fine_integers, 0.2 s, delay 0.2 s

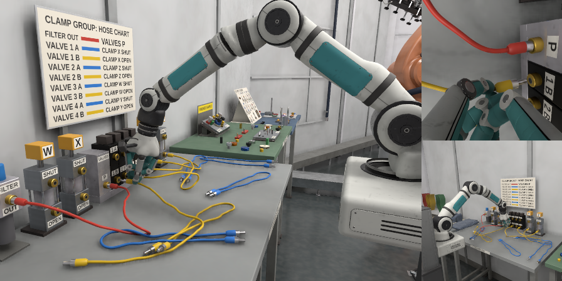R 756 50 62, 25 10 -96, 55 -83 6, 13, tips 0 -8 146, -20 7 93, 15 22 147, -6 7 148, 12 4 124. Base. Camera 159 806 393, 40 -89 -22, -91 -41 1
75590,4956,6206,-29587,-9050,-4152,1346,0,-831,14628,-1987,685,9312,1527,2202,14651,-550,722,14800,1244,369,12433,0,0,0

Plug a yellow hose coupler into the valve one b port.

76030,4797,6169,-29585,-9055,-4156,0,0,-405,14380,-2001,673,9393,1603,2208,14714,-336,320,14570,1269,359,12398,11,-5,-2
